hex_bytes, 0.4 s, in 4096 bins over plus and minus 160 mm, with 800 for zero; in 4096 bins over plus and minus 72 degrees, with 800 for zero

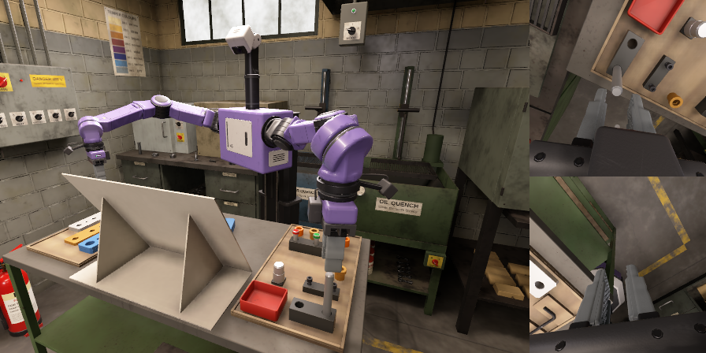R -680 352 1084, 1 100 1, -67 0 75, 23. L 120 294 431, 0 100 1, 7 -1 100, 28. Base. Camera 453, 0 30 95, 100 1 0

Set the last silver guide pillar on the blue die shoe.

800800800800800800C21806801896800800800B2F800800800
